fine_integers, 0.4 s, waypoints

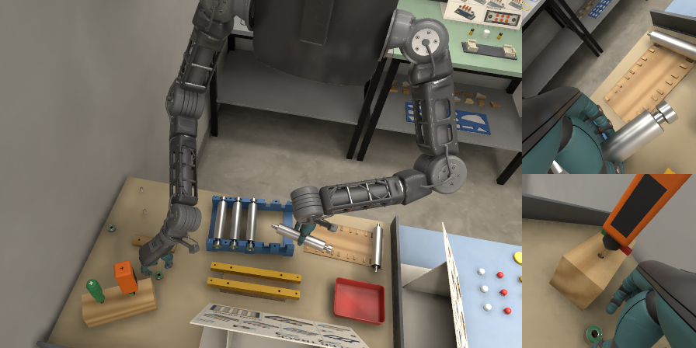R 521 -283 55, -1 0 -100, 68 -74 -1, 23, tips 15 20 124, 15 73 125, 6 44 74, -10 40 66. L 337 103 165, 29 -8 -95, 95 -12 30, 26, tips 15 -26 124, 22 -67 125, 3 -67 126, -13 -66 121. Base. Camera 981 113 1211, -61 -15 -78, -30 95 6
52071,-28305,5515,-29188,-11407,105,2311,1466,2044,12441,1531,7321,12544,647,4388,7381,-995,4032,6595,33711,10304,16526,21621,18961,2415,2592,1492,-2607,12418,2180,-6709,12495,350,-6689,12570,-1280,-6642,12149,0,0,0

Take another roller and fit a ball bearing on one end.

52083,-28636,2623,-29185,-11406,100,2352,1470,2040,12442,1521,7343,12544,645,4404,7350,-1020,4016,6577,33722,10343,16588,21870,18620,2371,1089,1367,-4813,11723,2138,-5610,12186,386,-5986,12355,-1240,-6151,12000,-1,-2,5
